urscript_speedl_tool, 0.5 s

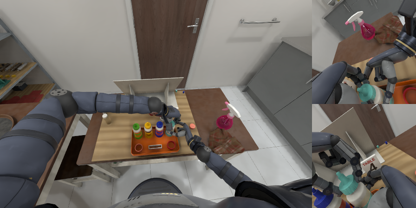R 92 613 323, -87 36 34, 37 0 93, 38, tips 15 18 124, 24 71 125, 6 72 125, -10 43 56, -22 42 51. L 88 561 324, -2 100 0, -90 -2 -43, 27, tips 16 -24 124, 24 -67 125, 6 -65 125, -10 -43 56, -22 -42 51. Base. Camera 702, 0 77 64, 100 0 0

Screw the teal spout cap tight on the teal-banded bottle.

speedl(in_tool([0.000, 0.000, 0.000, 0.00, 0.00, 0.00]), a=5) # right
rq_move(193) # right
set_thumb([0.003, 0.000, 0.000]) # right
set_index([-0.001, -0.004, -0.001]) # right
set_middle([0.000, 0.000, 0.000]) # right
set_ring([0.000, 0.000, 0.000]) # right
set_little([0.000, 0.000, 0.000]) # right
speedl(in_tool([0.000, -0.004, 0.000, 0.02, -0.02, 1.20]), a=5) # left
rq_move(223) # left
set_thumb([0.000, 0.000, 0.000]) # left
set_index([0.000, 0.000, 0.000]) # left
set_middle([0.000, 0.000, 0.000]) # left
set_ring([0.000, 0.000, 0.000]) # left
set_little([0.000, 0.000, 0.000]) # left
set_base([0.000, 0.000, 0.000])
